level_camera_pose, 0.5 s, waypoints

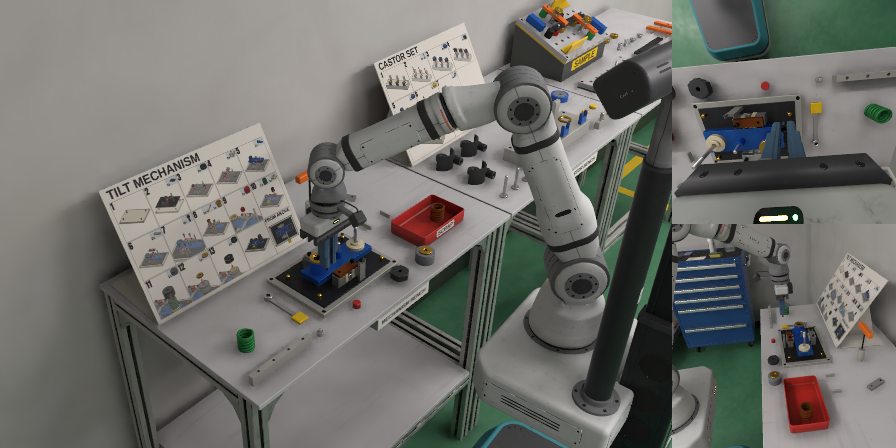R -18 958 1258, 0 100 0, -68 0 -74, 8. Camera 1081, 0 57 82, 100 0 0
R496739564500600500432500426008

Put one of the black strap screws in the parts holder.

R478745527500600500432500426000
